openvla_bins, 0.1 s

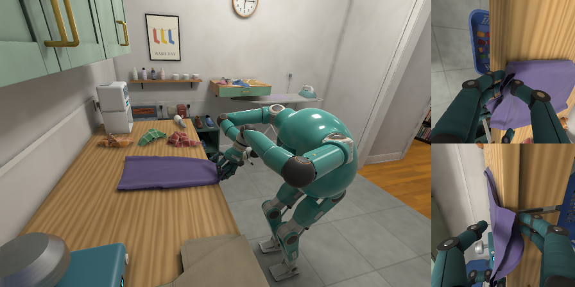R -10 109 1013, -95 29 -14, 19 85 49, 54, tips 0 -36 146, 12 35 147, -12 36 147. L 28 147 894, -48 83 28, -84 -34 -42, 0, tips 0 10 146, 12 -5 148, -12 -4 147. Base. Camera 1433, 3 -90 -44

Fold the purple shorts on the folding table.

128 127 128 128 128 127 90 128 130 128 128 127 128 128 127 128 128 128 128 128 128 128 0 128 128 128 128 128 128 128 128 128 128 128 128
